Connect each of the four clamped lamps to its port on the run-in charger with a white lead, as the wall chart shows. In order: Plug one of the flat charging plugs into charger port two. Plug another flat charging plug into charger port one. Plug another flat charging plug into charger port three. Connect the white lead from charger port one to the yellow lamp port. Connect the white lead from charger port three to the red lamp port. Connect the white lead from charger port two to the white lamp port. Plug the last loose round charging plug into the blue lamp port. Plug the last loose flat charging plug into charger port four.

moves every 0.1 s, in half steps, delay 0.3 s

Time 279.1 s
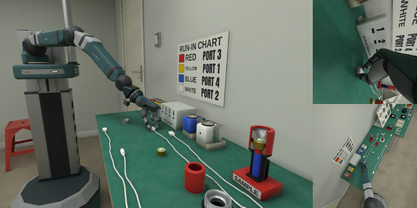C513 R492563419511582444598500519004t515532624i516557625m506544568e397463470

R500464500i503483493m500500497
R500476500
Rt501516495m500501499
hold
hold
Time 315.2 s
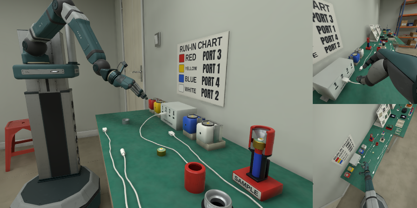C513 R480531430565574517539487409018t515524624i515570625m507543574e385428472

R472486492472480522500
R472490494472480522500
R472494494473480520500
R472496492473480520500
R472498494472480522500
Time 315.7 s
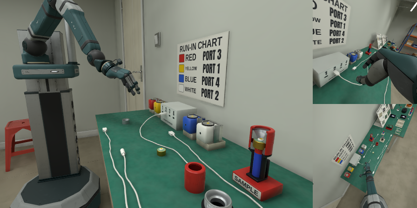C513 R472527427547588506557475422018t515524624i515570625m507543574e380421472

R472498494472478522500
R472498494473478520500
R472500494475478520500
R472500494474478522500
R474500494474478522500
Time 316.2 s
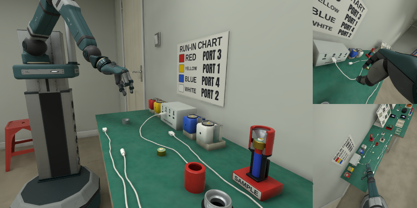C513 R464527425530595490576470442018t515524624i515570625m507543574e377417473

R472500494475478520500
R470500494475476520500
R470500494475476520500
R470500494475476520500
R470506494474476522500
